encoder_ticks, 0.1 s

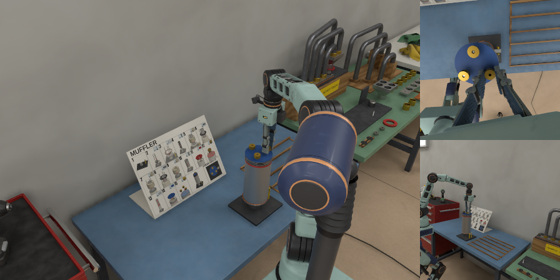R joints 54 14 22 92 -5 76 137, 401 -274 313, 0 0 -100, 19 -98 0, 23. Torso joints 278. Base. Camera -304 685 1144, 60 -56 -57, -68 -73 0
2667,2202,2294,3090,1989,2909,3607,23,278,0,0,2048

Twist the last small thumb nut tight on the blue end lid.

2667,2203,2295,3090,1987,2909,3842,12,278,0,0,2048
